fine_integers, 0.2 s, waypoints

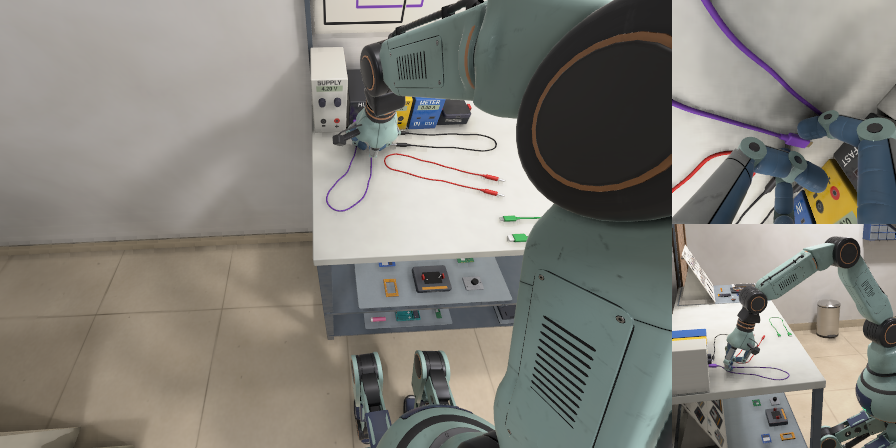R 573 85 0, 29 -3 -96, 95 -11 29, 33, tips 0 29 102, 19 12 132, -19 11 132. Base. Camera 74 205 451, 55 -4 -84, -7 -100 0
57273,8537,-48,21718,19312,2913,3259,0,2874,10236,1914,1154,13228,-1883,1099,13245,0,0,0

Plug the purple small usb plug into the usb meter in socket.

57269,8482,-20,21754,19254,2888,3159,0,2864,10242,1715,978,13273,-1687,953,13291,-55,5,-2
